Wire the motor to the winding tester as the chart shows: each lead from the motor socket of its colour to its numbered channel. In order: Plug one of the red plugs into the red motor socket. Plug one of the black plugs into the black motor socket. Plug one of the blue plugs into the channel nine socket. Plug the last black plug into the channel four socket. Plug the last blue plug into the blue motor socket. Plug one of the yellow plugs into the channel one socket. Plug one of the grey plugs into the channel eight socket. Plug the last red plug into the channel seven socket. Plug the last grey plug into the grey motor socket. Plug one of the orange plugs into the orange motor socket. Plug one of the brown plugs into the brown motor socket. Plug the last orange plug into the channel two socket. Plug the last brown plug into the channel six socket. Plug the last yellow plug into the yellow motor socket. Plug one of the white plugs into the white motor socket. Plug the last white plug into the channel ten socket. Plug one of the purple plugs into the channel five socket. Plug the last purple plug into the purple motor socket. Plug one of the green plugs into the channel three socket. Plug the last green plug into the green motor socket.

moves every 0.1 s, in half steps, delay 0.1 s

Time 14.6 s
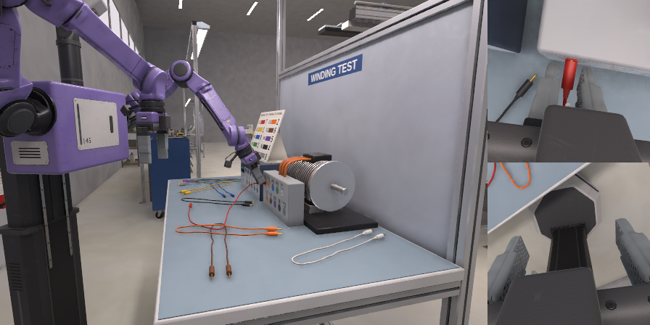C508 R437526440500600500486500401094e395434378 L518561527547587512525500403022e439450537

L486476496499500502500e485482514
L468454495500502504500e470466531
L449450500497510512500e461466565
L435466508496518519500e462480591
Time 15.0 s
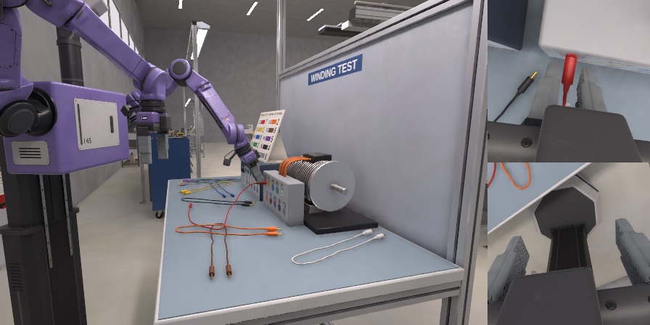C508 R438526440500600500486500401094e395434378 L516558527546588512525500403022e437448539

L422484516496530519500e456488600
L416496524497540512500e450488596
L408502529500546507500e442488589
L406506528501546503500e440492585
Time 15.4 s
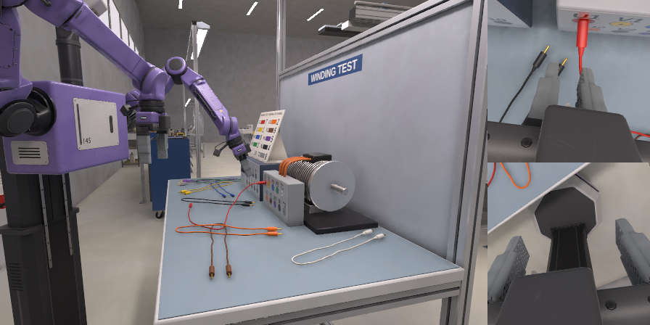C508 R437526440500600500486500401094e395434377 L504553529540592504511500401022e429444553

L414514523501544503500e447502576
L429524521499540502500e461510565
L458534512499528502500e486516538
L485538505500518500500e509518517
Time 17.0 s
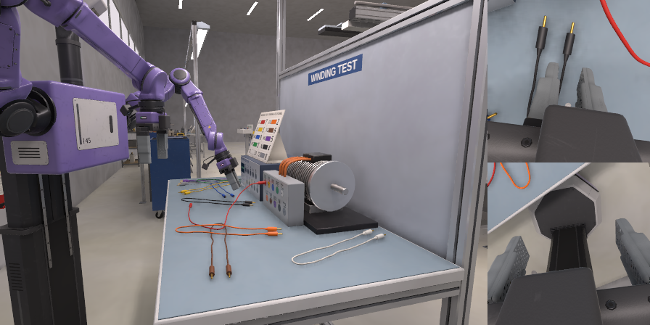C508 R437526440500600500486500401094e395434378 L494571532542590489474500403022e429455569

L541572494
L529552494
L516530496500500496500
L508514498
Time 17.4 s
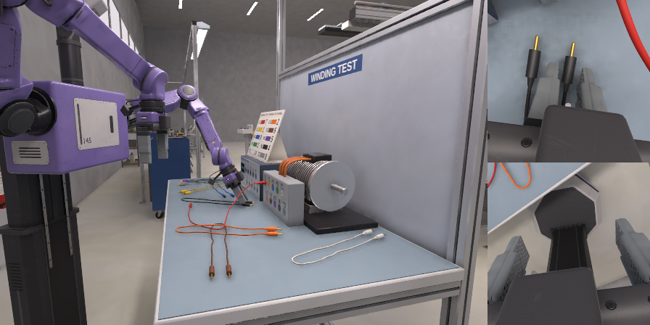C508 R437526440500600500486500401094e395434378 L501584531547587486472500404022e435471573

hold
hold
hold
hold
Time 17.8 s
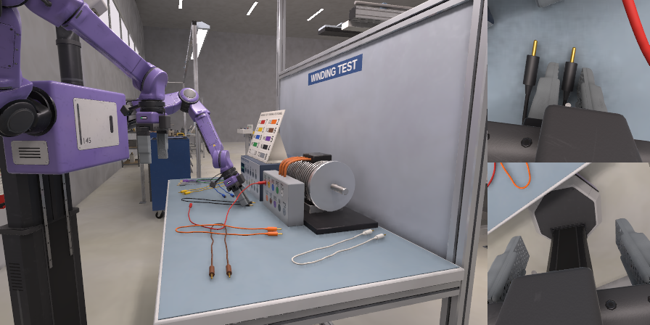C508 R437526440500600500486500401094e395434378 L502585530548587486472500404022e435473573

L500500500500500500478
hold
hold
hold
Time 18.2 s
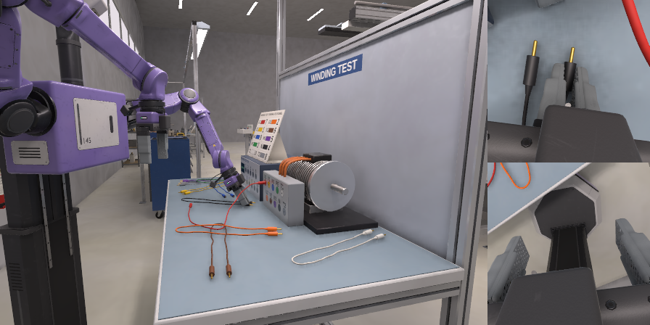C508 R437526440500600500486500401094e395434378 L502585530548587486472500404011e435473573

L495482501
L486452503500498500500
L482416503500492500500e468426499
L486386501500484500500
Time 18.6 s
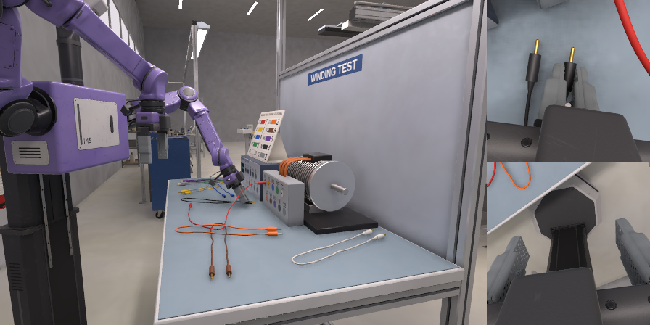C508 R437526440500600500486500401094e395434378 L501581531548586486472500404011e434471574

L495376485500476500500
L509378461502468501500
L521404431501464503500
L532440400502462501500
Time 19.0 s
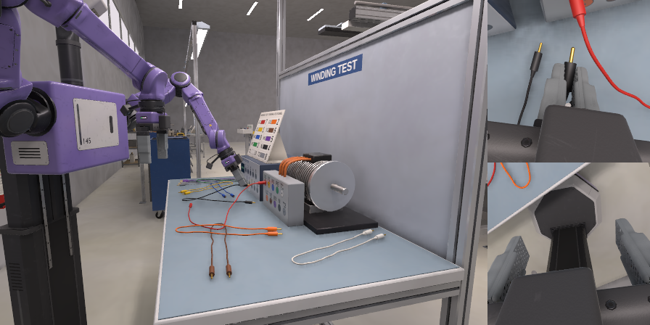C508 R437526440500600500486500401094e395435378 L501562528550586493486500401011e428456570

L536474377500464500500
L538494367500466500500
L538504362500470500500
L537506364498470499500e546528369
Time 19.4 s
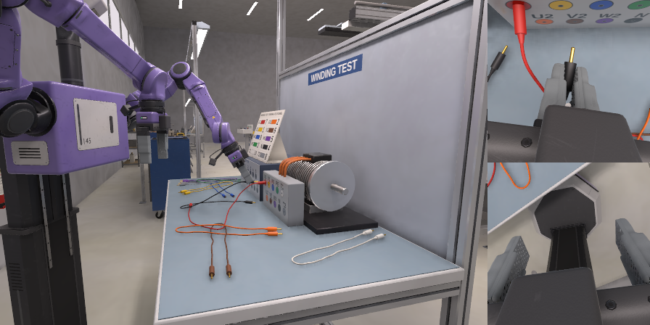C508 R437526440500600500486500401094e395435378 L507557508550587504507500400011e435450550

L537520376498472499500e542544383
L541540396498476499500e539562400
L542564430498484499500e537574422
L542580465e534580448
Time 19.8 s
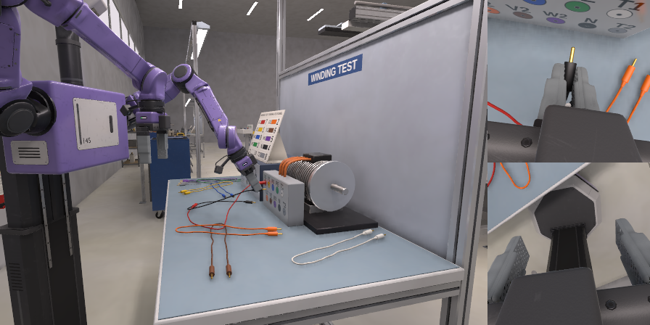C508 R437526440500600500486500401094e395434378 L514561488548587512523500403011e443456530

L537580492
L532568505
L521548508
L512526507
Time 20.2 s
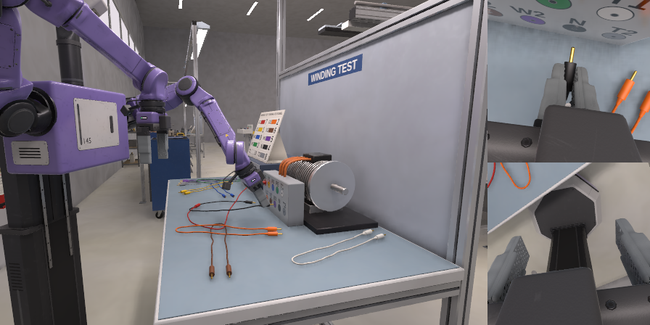C508 R437526440500600500486500401094e395434378 L520573486548587512525500403011e448468522

hold
hold
hold
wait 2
L509500501502498501500
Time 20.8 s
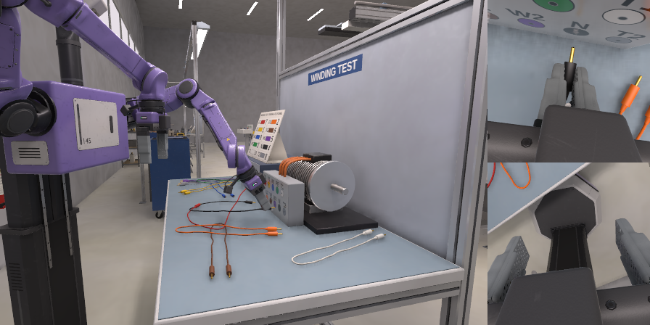C508 R437526440500600500486500401094e395434378 L521576486549587512525500403011e449471522

L515500502501498503500
L521502503
L524500507
L524500507
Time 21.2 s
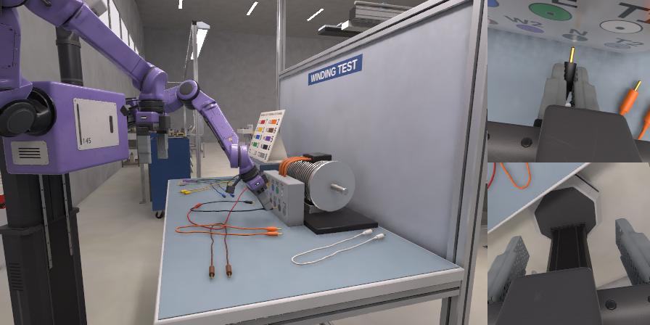C508 R437526440500600500486500401094e395434378 L523576487548587513526500403011e449473522

L525498508
L526500507
L528498508501500498500
L530498509500500496500
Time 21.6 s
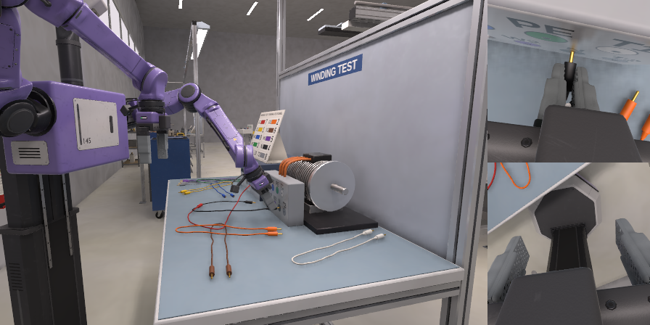C508 R437526440500600500486500401094e395434378 L526576488547588512525500403011e450476523

L528498508
hold
L522498506
hold
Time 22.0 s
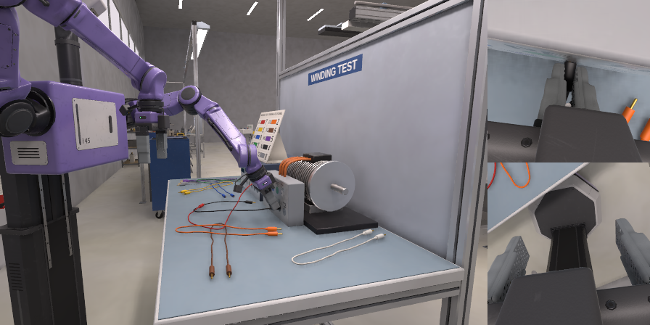C508 R437526440500600500486500401094e395434378 L528576488547588512525500403011e450478523

hold
hold
L506498501
L496498500e499490502
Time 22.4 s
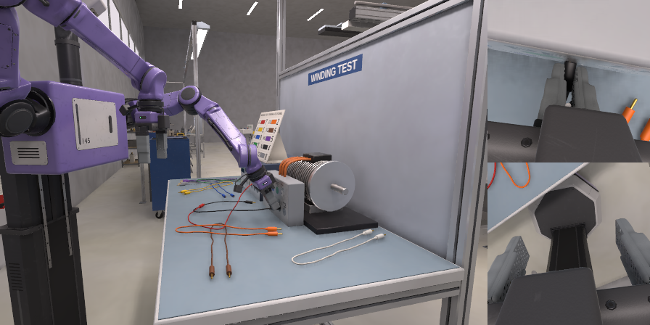C508 R437526440500600500486500401094e395434378 L528576488547588512525500403011e450478523

L494498499501500498500e499492502
hold
hold
hold
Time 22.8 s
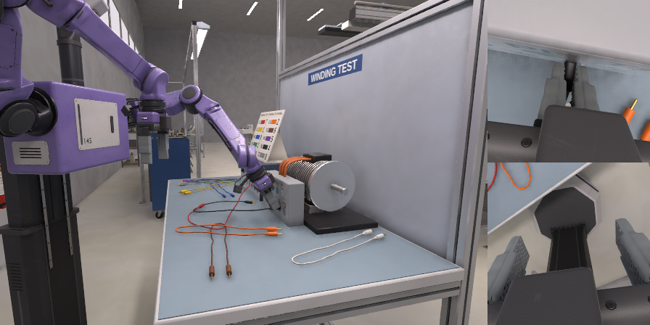C508 R438526440500600500486500401094e395434378 L528576488548587513525500403011e450477523

hold
hold
L494498499500500500511
hold
hold
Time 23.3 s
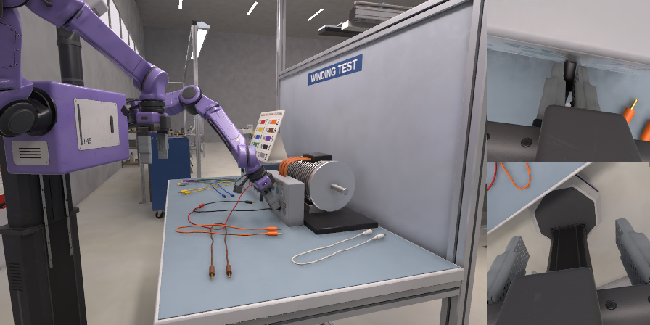C508 R438526440500600500486500401094e395435378 L528576488548587513525500403022e450477523

hold
L494486499
L480458498500502500500
L470426503500510500500
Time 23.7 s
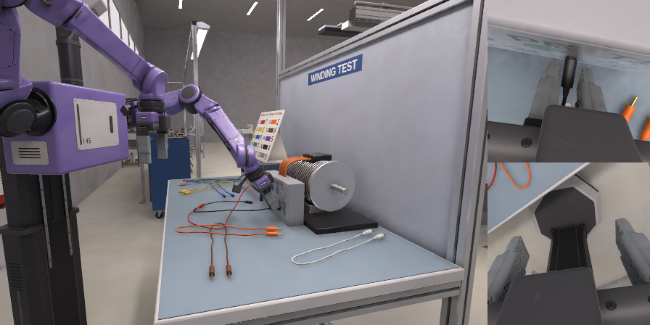C508 R437526440500600500486500401094e395435378 L527576488548587513525500403022e450476523

L466402514500524500500e474414559
L468404534500534500500e470418589
L469422556500542500500e466434610
L467452578500546500500e465456624
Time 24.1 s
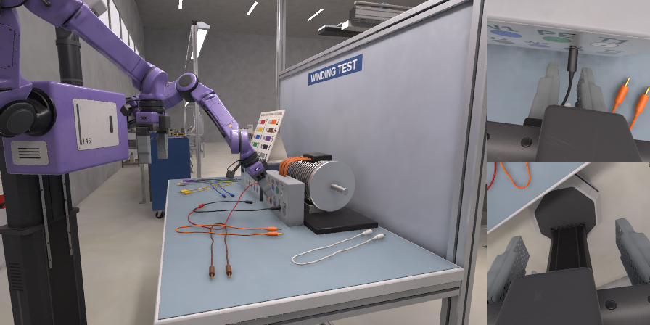C508 R437526440500600500486500401094e395435378 L522562490549587508515500401022e446463531

L462478594500550500500e459476634
L457496603500550500500e455496641
L454506608500550500500e447512643
L452512611499548502500e440526643
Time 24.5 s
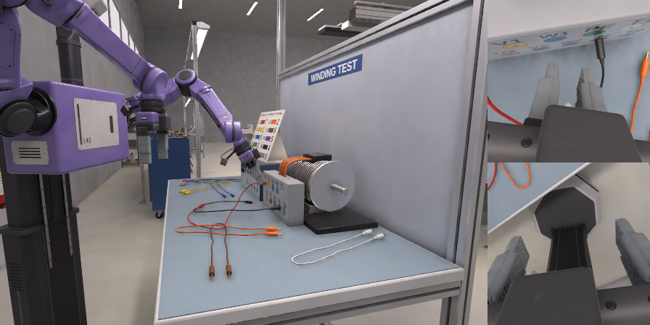C508 R437526440500600500486500401094e395435378 L517556504550586494488500401022e440457552

L452514611499548502500e430540640
L452516611499548502500e420556636
L450516610500548500500e410572630
L449516612500548500500e399586621
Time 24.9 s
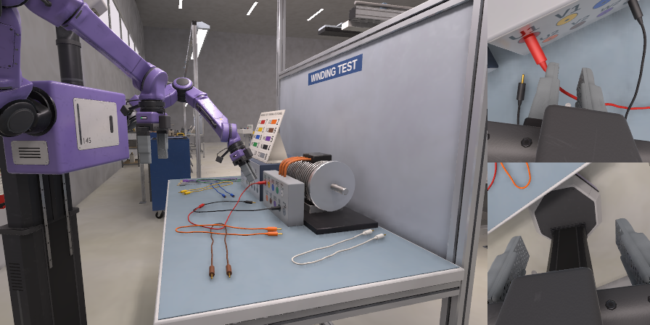C508 R437526440500600500486500401094e395434377 L509557522546587480461500408022e428463576

L449516612500550500500e395596605
L451516613500550500500e395602586
L451516613500550500500
L449514612500550500500
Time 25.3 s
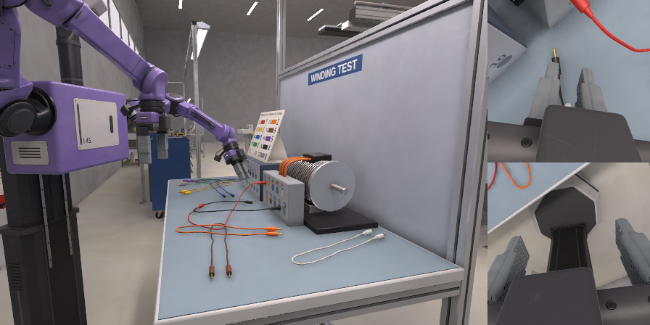C508 R437526440500600500486500401094e395434377 L500560541539587468437500423022e411478594

L448514614502550501500
L448516614502550501500
L450516615502548501500
L451526608501546503500
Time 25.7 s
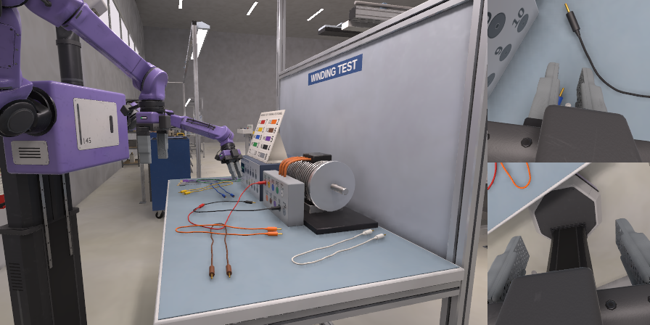C508 R437526440500600500486500401094e395434377 L492562560529586459417501444022e397493601

L457538595499544502500
L469550568501536503500
L484552535502522501500
L494540510
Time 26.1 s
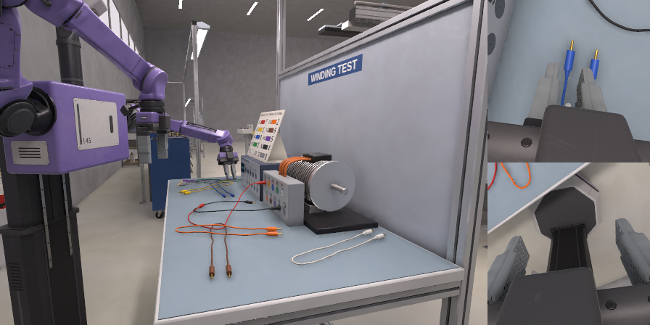C508 R437526440500600500486500401094e395434378 L484568576517586452406500466022e394497601

L498524499
hold
hold
L500500500500500500500
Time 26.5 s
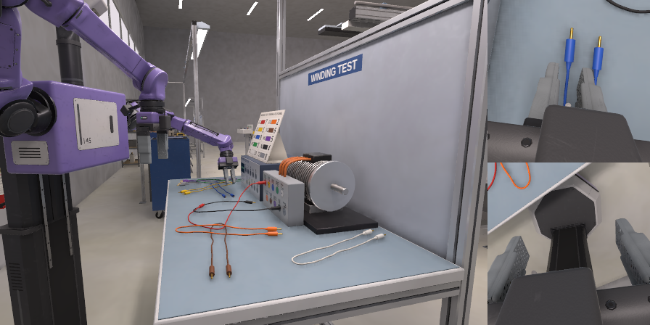C508 R437526440500600500486500401094e395434378 L484573577515587452405500470022e398493601

hold
L500500500
L501504498
L503518488500496500500
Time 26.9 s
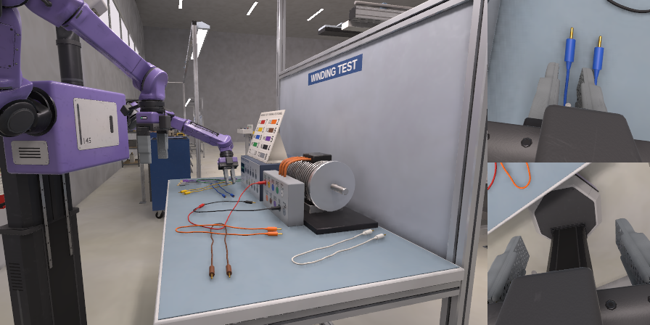C508 R437526440500600500486500401094e395434378 L484573577515587452405500470022e398492600

L506534475500490500500
L509548466500488500500
L510554464500488500500
L510548471
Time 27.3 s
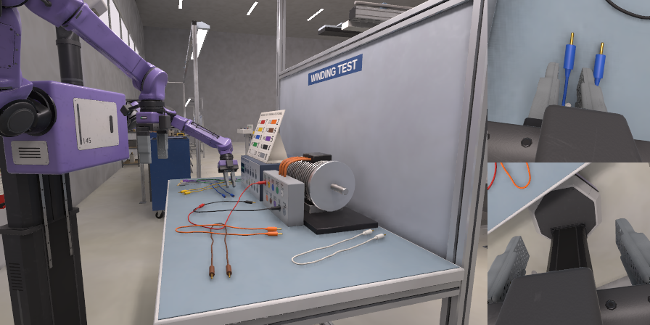C508 R437526440500600500486500401094e395434378 L484578574517587453406500467022e402490599

L508538479
L505522487501498498500
hold
hold
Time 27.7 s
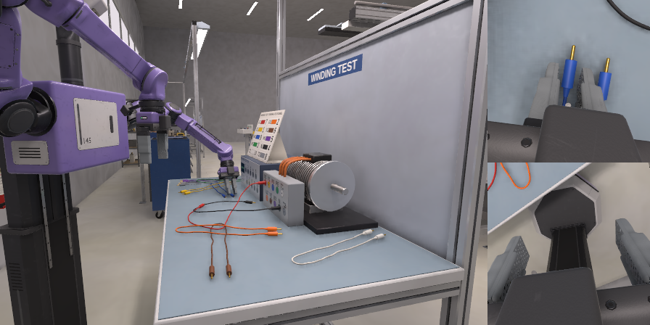C508 R437526440500600500486500401094e395434378 L486585569518587454407500464022e408488597

hold
hold
L500500500500500500478
hold
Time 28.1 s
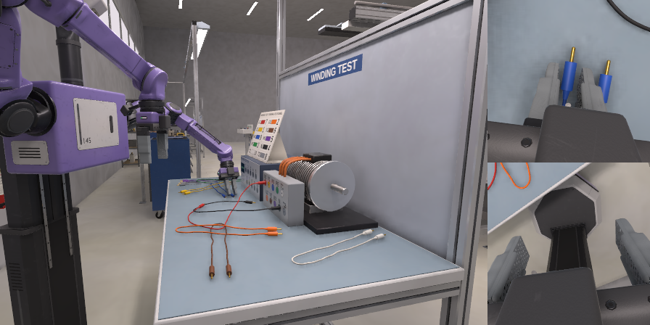C508 R437526440500600500486500401094e395434378 L486585569519587454407500463022e408488597

hold
hold
L499486506500496500500
L497462512500490500500
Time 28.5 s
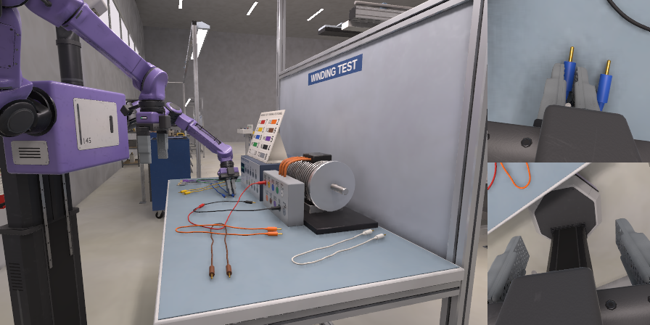C508 R437526440500600500486500401094e395434378 L486585569519587454407500463011e408488597

L496450514500480500500
L501458503499470502500
L505476491499460502500e430570519
L511488486500454500500e443570510
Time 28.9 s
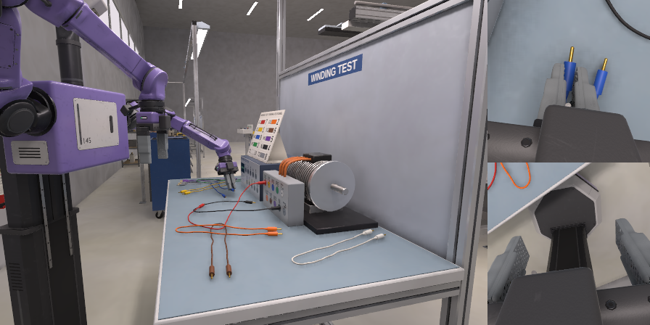C508 R437526440500600500486500401094e395434378 L486578571524587456412500452011e399491600

L514494488500452500500e453560504
L513494489500452500500e468536502
L512494488500452500500
L510496487501452498500
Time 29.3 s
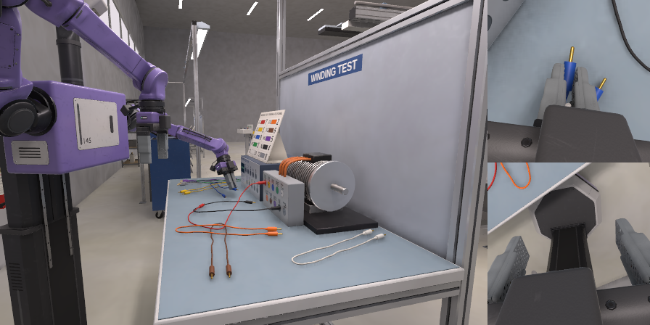C508 R437526440500600500486500401094e395434378 L488577569534587464428500430011e391501601

L513496487501452498500
L513496487498452499500
L512496488500450500500
L509498489500450500500
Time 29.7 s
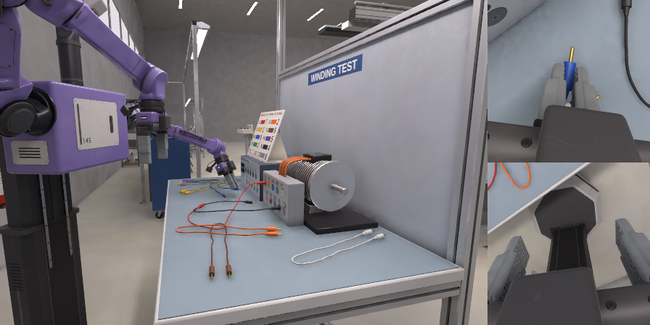C508 R437526440500600500486500401094e395434378 L490577567543587475450500413011e389502602

L509496489500450500500
L510496487498452499500
L510496487498452499500
L509498489500452500500
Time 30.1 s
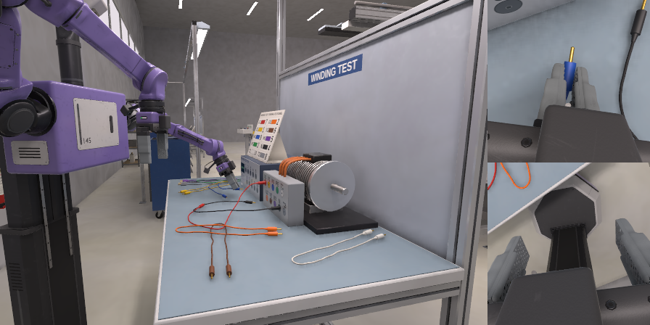C508 R437526440500600500486500401094e395434378 L491576565548587488477500403011e392499602

L509496489500452500500
L508496491500452500500
L514498492500452500500
L524498496500454500500
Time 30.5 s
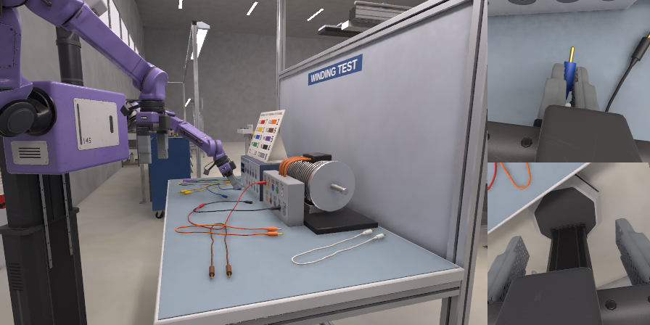C508 R437526440500600500486500401094e395434378 L493576563550587502504500400011e399492600

L535498500500464500500
L542498504500476500500
L539500505
hold
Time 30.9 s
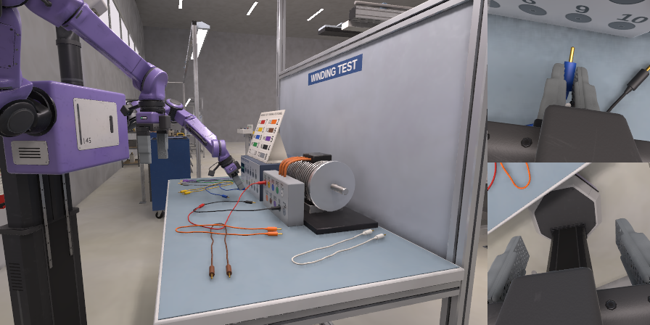C508 R437526440500600500486500401094e395434378 L498576564548587512523500403011e411483595

hold
hold
hold
L508498502500498500500
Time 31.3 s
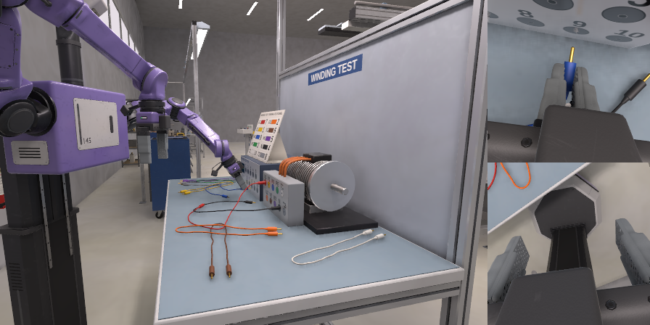C508 R437526440500600500486500401094e395434378 L501576564548587512524500403011e414482593

L519498504
L525498506
L525500506
L525500506
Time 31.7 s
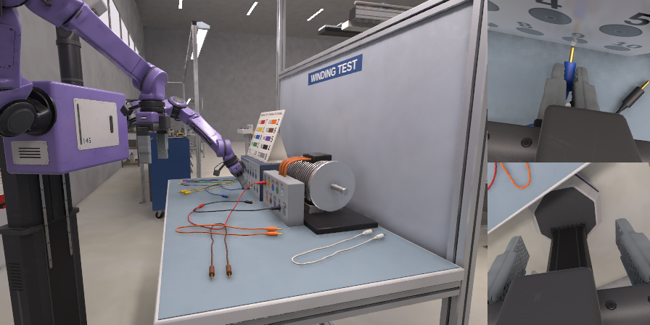C508 R437526440500600500486500401094e395434378 L504576565548587513525500403011e416481592

L525498506
L525498506498500499500
L528498508
L530498509
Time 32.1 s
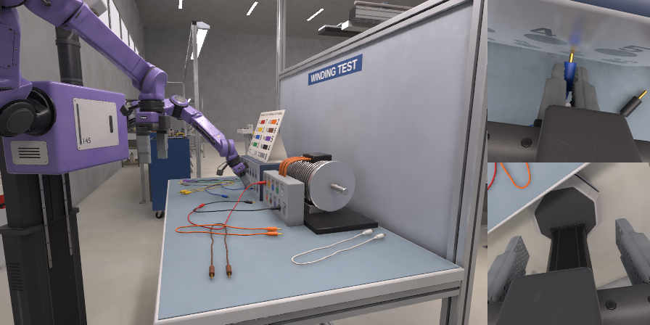C508 R437526440500600500486500401094e395434378 L507576565548587512525500403011e419480590

L528498508
hold
L522498506
hold
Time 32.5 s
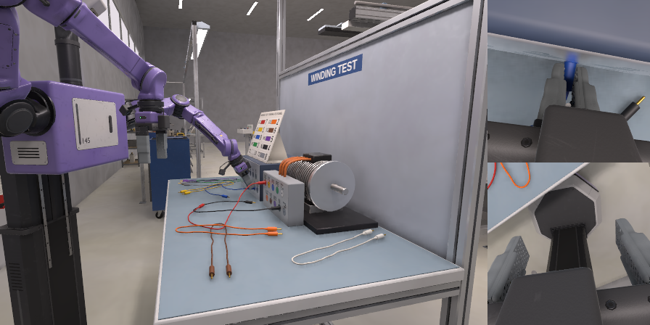C508 R437526440500600500486500401094e395434378 L509576566547588512525499403011e421479588

hold
hold
L505498503
L496500500
L494500499
